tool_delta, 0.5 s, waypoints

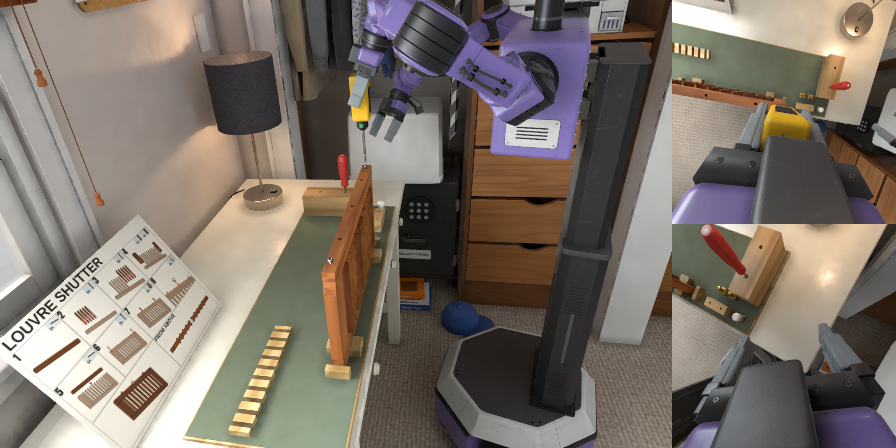R 107 544 1509, -50 81 -32, -43 10 90, 94. L 24 301 1102, -37 93 7, 20 0 98, 46. Base. Camera 746, -4 50 86, 100 9 0

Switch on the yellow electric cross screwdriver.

R500500500 L494500512500500500490 B500500500
